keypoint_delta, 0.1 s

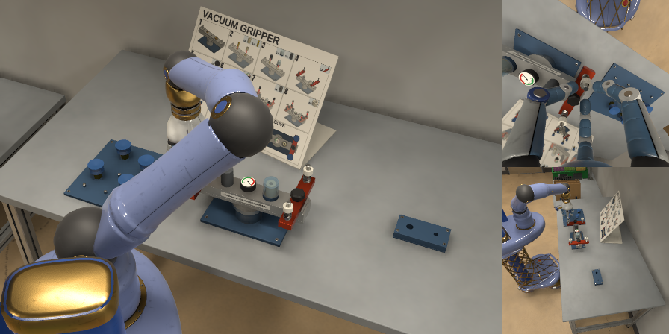R -122 968 1039, 0 100 0, -91 0 41, 27, tips 0 -21 146, 19 11 147, -18 10 147. Base. Camera 1145, 1 68 73, 100 -1 0

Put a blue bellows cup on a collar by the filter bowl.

R500498500495500502503500498t500500500i500500500m500500500
